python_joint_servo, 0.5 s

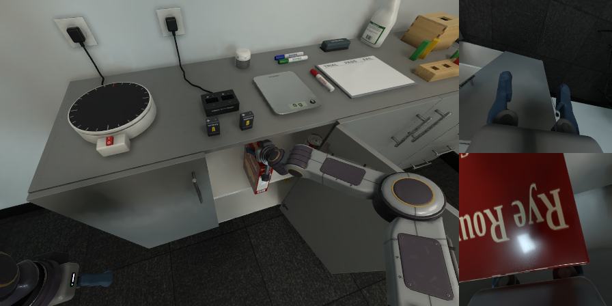R joints 103 41 60 85 31 24 -51, 597 -253 705, 79 0 -61, 1 100 0, 64. L joints 170 35 35 123 63 -51 -21, 300 242 851, 0 0 -100, 0 100 0, 72. Torso joints 224. Base. Head -17 54. Camera 229 -22 1257, 56 -17 -81, -30 -96 0
right.servo_j([1.805, 0.718, 1.043, 1.488, 0.536, 0.425, -0.887])
right.gripper.move(0.064)
left.servo_j([2.966, 0.610, 0.607, 2.145, 1.100, -0.884, -0.369])
left.gripper.move(0.072)
torso.move(0.224)
base.move(0.000, 0.000, 0.000)
head.move(-0.301, 0.948)

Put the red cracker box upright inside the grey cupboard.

right.servo_j([1.684, 0.484, 1.027, 1.013, 0.442, 0.208, -0.947])
right.gripper.move(0.054)
left.servo_j([2.965, 0.612, 0.608, 2.146, 1.098, -0.885, -0.367])
head.move(-0.304, 0.947)
